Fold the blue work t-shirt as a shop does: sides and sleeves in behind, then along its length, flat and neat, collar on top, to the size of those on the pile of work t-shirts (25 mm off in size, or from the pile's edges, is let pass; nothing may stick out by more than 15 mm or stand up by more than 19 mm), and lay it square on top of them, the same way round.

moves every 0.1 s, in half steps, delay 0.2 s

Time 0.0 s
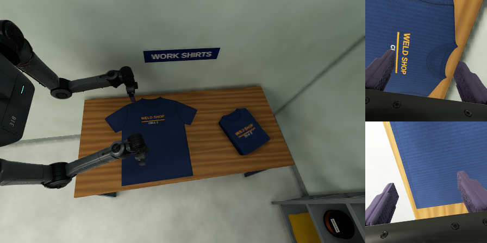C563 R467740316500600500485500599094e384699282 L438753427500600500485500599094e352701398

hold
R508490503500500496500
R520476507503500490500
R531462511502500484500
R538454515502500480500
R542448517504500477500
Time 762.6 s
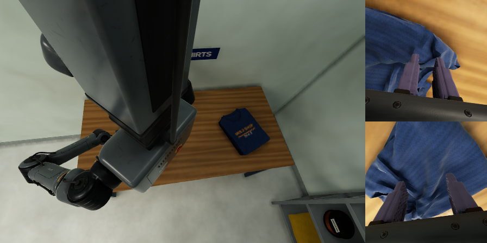C563 R457781371494600497589504454061e490683436 L422788333498600505403500474024e370688288

R515518489502534495505 L511510511500500500497
R513518490502534495500 L511510511498500501500
R514518492501534493504 L512512513497500499496
R512518493500530496500 L512510513
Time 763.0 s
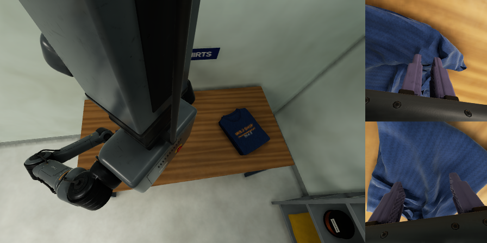C563 R461785369497600499574501432071e489688433 L425791335498600504403500474017e373690291

R513520490499526498503 L509510511497500499496
R511522491500526500500 L511510511
R510522494500524500503 L511510511
R510522492500522500500 L510508509
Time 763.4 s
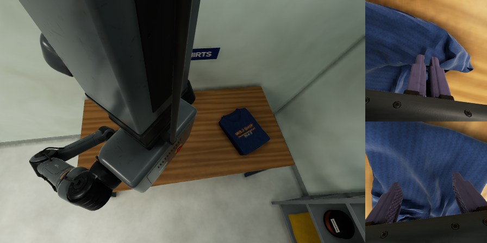C563 R464790367500600500556500417078e491692431 L427793338499600502403500474009e375692294

R508524494500520500500 L508508510497500499500
R508524494500520500500 L508508510
R507524495500518500504e504512494 L508508510498500501497
R506522493500516500500 L507508508
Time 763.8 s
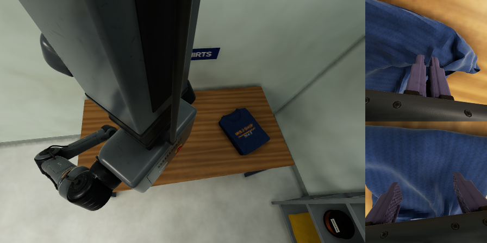C563 R466795366500600500542500409081e493696430 L429795340500600501403500474009e378693297

R504520494500516500500 L507506506500500500491
R505518496500514500500 L505506507e505498511
R505516496500512500500 L505506507499502498500
R504508498
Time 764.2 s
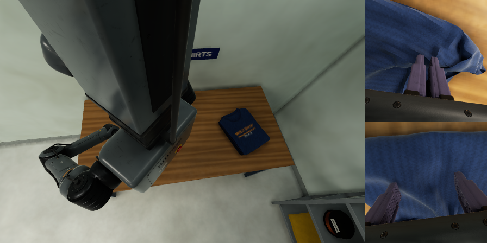C563 R467800365500600500530500404085e494699428 L431797341500600500403500474000e380694299

R500502500500502500504
hold
R500500500
hold
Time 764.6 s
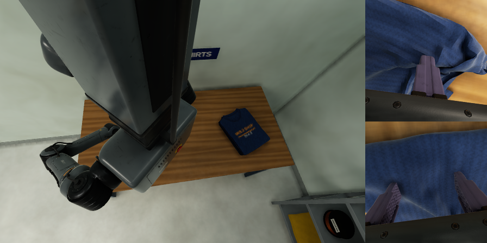C563 R467801364500600500525500403085e495699428 L431797342500600500403500475000e380694300

R500500500500500500504
hold
R500500500
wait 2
R500506500500500500503
R500510500501500502503
R500514500501500502503
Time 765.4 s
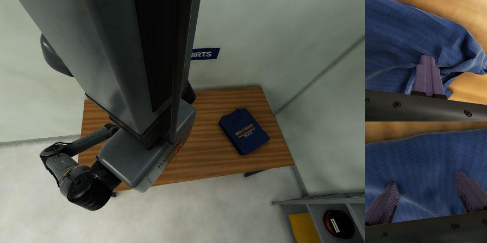C563 R467801364500600500525500403089e495700428 L431797342500600500403500475000e380694300

R502516499500500500503
R500516500498500501494
R500516500
R501516502
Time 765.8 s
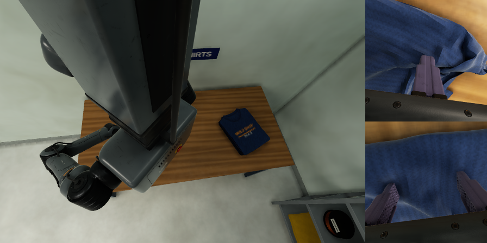C563 R467805364500600500525500403092e496701427 L431797342500600500403500475000e380694300

R499512498
R499506498
hold
hold
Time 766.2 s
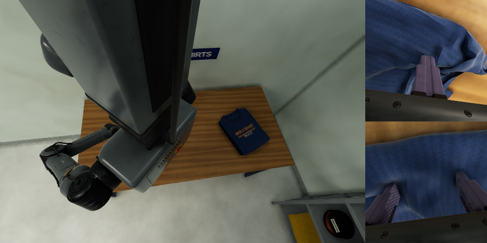C563 R467808364499600500525500403086e496702427 L431797342500600500403500475000e380694300

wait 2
R500502500
R500506500
R500508500
R500508500
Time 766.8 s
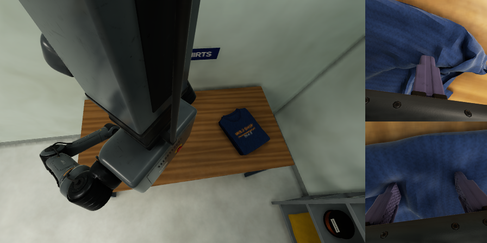C563 R467808364499600500525500403086e496702426 L431797342500600500403500475000e380694300

R500508500
R500508500
R500508500
R500508500
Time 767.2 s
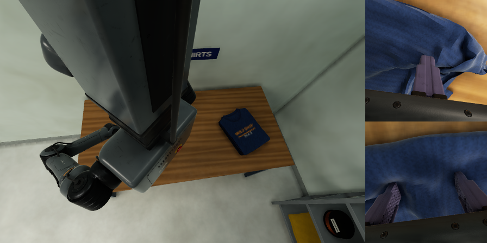C563 R467810364499600500525500403086e496703426 L431797342500600500403500475000e380694300

R500508500
hold
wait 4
L499506498
L499514498
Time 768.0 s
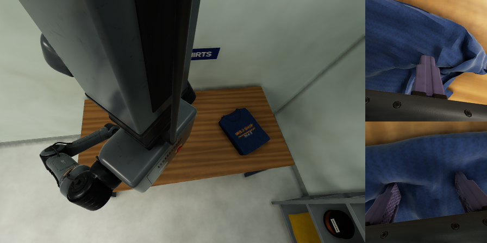C563 R467810364500600499525499403086e496703426 L431797342500600500403500475000e380694300

L499518498
L497518499
L495520498501498502500
L494520496
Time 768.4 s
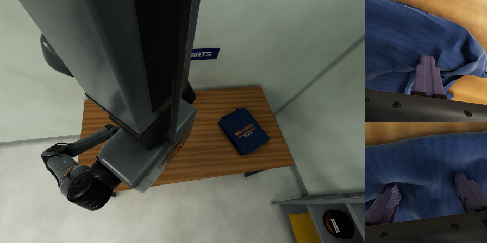C563 R467810364500600499525499403086e496703426 L431801342500600500403500475000e381696300

L494516496
L490514496
L487514495
R500508500 L487510495
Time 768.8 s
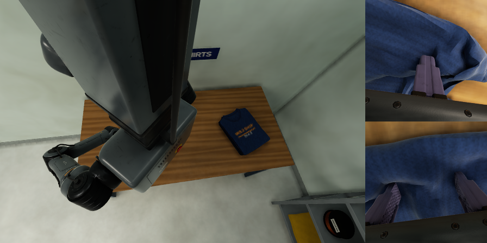C563 R467810364500600499525500403086e496703426 L429805341499600500403500474000e381697298

L484506493
L479506491
R500506500 L474506489
L473504487
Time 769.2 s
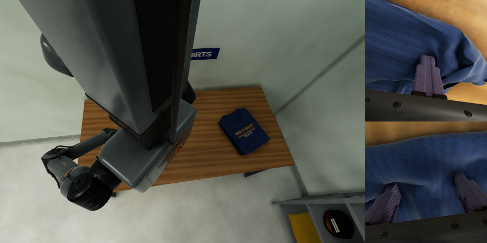C563 R467810364500600499525499403086e496703426 L426807340500600500403500474000e380697296

L473502487
L475504486e487488490
L474504485
L478504483
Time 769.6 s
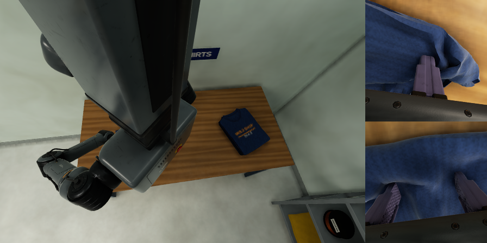C563 R467810364499600499525499403086e496703426 L420807337499600500403500474000e377695293

L480504482
L480502482
L480502482
L481504480498500501500
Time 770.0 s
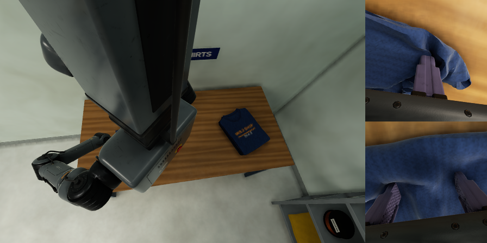C563 R467810364499600499525499403086e496703426 L415808334500600500403500474000e374694289

L482504482
R500508500 L482502482
L482502483
L485502485
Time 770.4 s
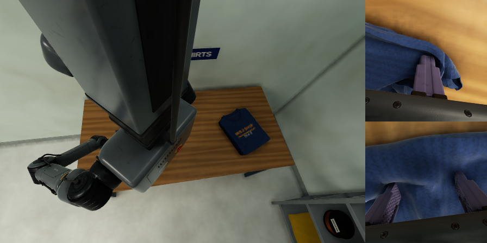C563 R467810364500600499525499403086e496703426 L411809330499600500403499474000e373693285

L485502485
L487502484
L487502484
L490502487e493492492
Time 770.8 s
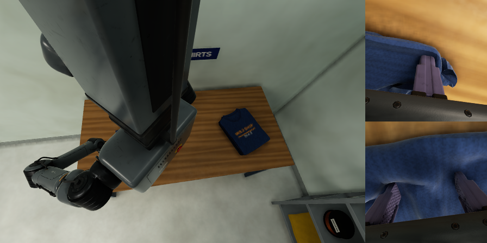C563 R467810364500600499525499403086e496703426 L408809326499600500403499474000e371692281

L491502489
L492502490
L494502492
hold
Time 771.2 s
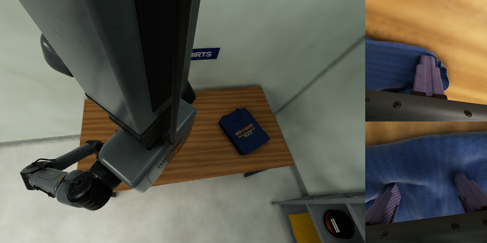C563 R467810364500600499525499403086e496703426 L406810324499600500403499474000e370691280

hold
hold
hold
R500506500
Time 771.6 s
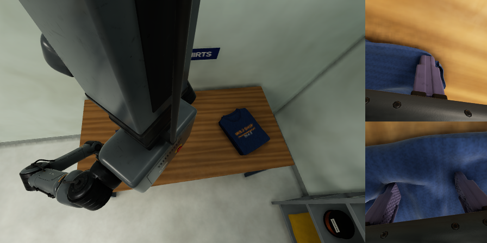C563 R467810364500600499525499403086e496703426 L406810324499600500403499474000e370691279

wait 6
L499486498
L499472498
L498466501
L499468503502500499500
L499470503
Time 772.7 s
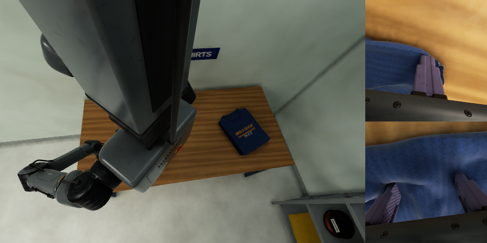C563 R467810364500600499525500403086e496703426 L406806324499600500403499474000e368688278

L498472505499502498500e492480506
L499474518
R500508500 L499476529
L498478542
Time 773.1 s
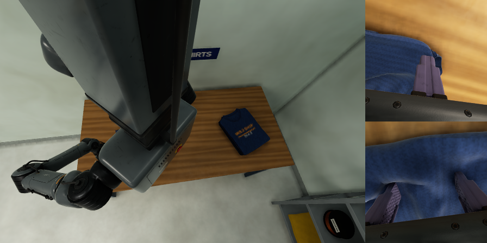C563 R467810364499600499525500403086e496703426 L405799325500600500403500475000e366685279

L493482552
L495488556
L495492556
L497496555
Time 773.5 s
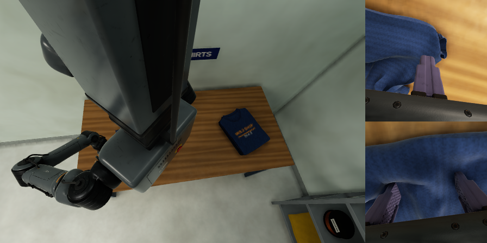C563 R467810364500600499525499403086e496703426 L404795335500600500403500475000e368683286

L497498555e518500544
L499500555e519498546
L499500555e521500546
L499502555e524502542
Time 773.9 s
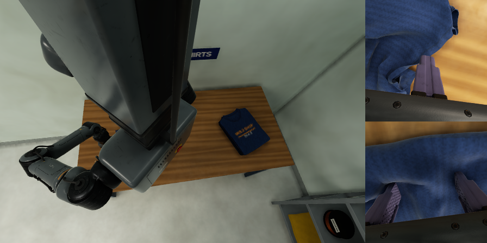C563 R467810364500600499525500403086e496703426 L404794347500600500403500475000e372683296

L499502555
L502502553
R502506499 L502504551
L501504545
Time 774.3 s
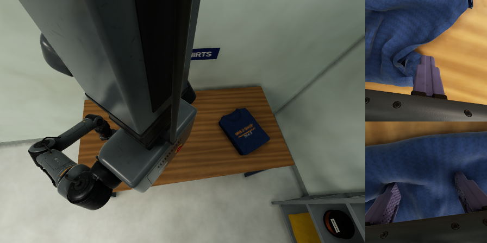C563 R467810364500600499525500403086e496703426 L403794360500600500403500475000e377684305

L501504540
L503506538
L504510535
L503516529
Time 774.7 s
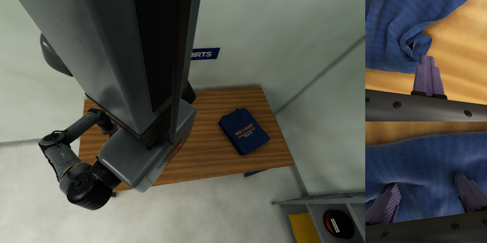C563 R467810364499600499525500403086e496703426 L404795370500600500403500475000e383685313

L504522524
L502524521
L503522518
L502512510
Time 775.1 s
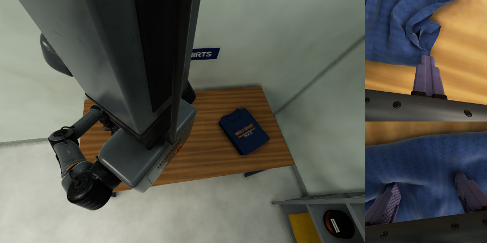C563 R467810364499600499525500403086e496703426 L404799376500600500403500475000e390688318

L499504503
hold
hold
hold
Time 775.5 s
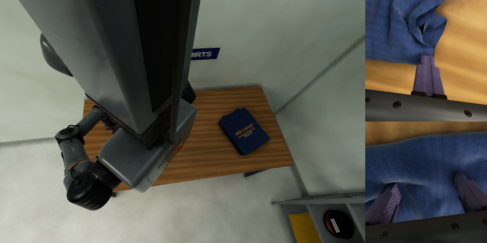C563 R467810364499600499525500403086e496703426 L404801378500600500403500475000e392689319

L500504500
L500508500
L502512499
L501514497
L502516499
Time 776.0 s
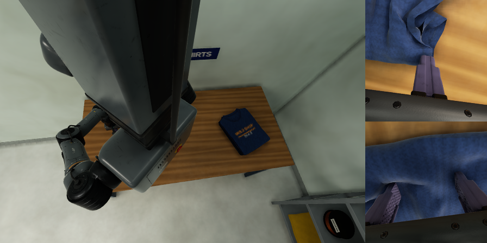C563 R467810364499600499525500403086e496703426 L404802378500600500403500475000e393690319

L500516500
L500516500
L502516499
L502516499501498502500
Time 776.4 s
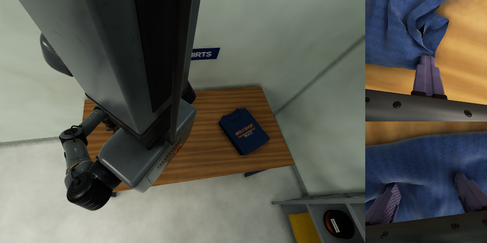C563 R467810364499600499525500403086e496703426 L404806378500600500403500475000e396692320

R500508500 L500516500
L499516498
L502514499
L502512499
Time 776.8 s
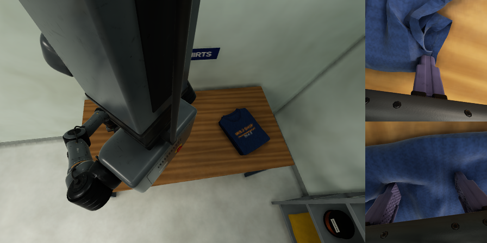C563 R467810364499600499525500403086e496703426 L404809378500600500403500474000e398694320

R502508499 L500510500
L499508498
L499504498
hold
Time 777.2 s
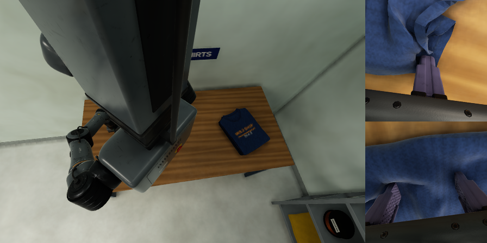C563 R467810364499600499525500403086e496703426 L405812379500600500403500474000e400695321

hold
L497504497
L492504497
L488504496
L485504495
L484504493
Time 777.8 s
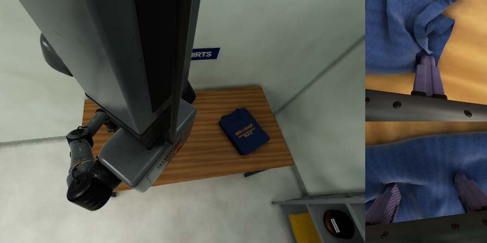C563 R467810364499600499525500403086e496703426 L404812378500600500403500474000e400695321

L484504493
L482504494
L482504494
L480504493
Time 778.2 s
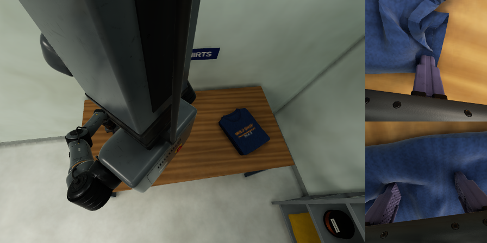C563 R467810364499600499525500403086e496703426 L401812378500600501403500475000e399695320

L480504493
L480504493
L480504493e497494503
L480504493e497494503
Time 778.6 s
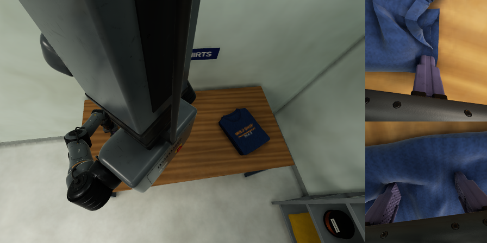C563 R467810364499600499525500403086e496703426 L398812377500600501403500475000e398695319

L480504493
L484502493
L484502493
L485504495
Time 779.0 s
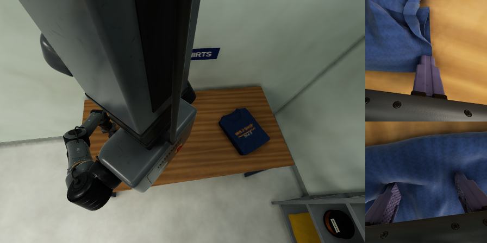C563 R467810364499600499526500403086e496703426 L395812377500600501403500474000e397694320

L488502496
hold
L497502497
hold
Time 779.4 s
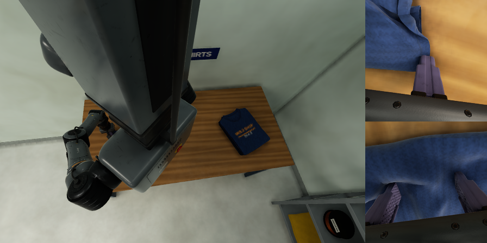C563 R467810364499600499526500403086e496703426 L392812376500600500403500474000e397694319

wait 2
L499492498
L499480498
L499472498
L503472497499500498500
